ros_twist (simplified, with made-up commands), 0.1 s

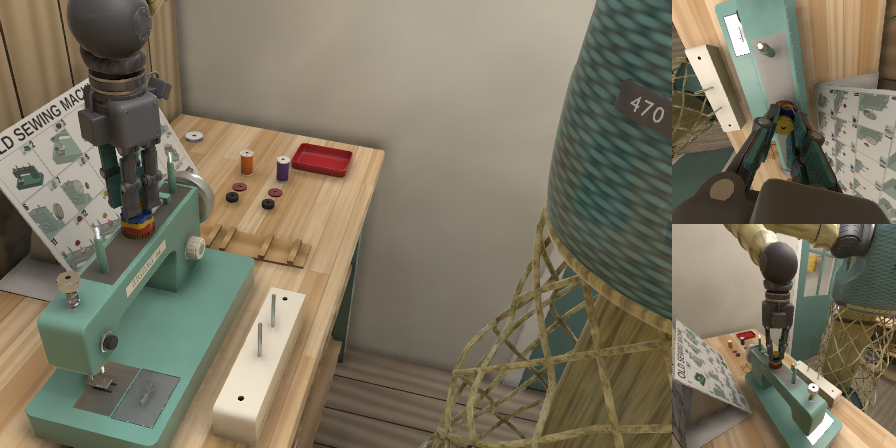R 542 -426 251, 0 0 -100, 38 -93 0, 21. Base. Camera 634 266 694, -41 -70 -58, -89 45 9

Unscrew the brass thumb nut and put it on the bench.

twist: {linear: {x: 0.000, y: 0.000, z: 0.000}, angular: {x: 0.00, y: 0.00, z: 0.00}}
gripper: {position: 0.035}
cmd_vel: {linear: {x: 0.000, y: 0.000}, angular: {z: 0.00}}
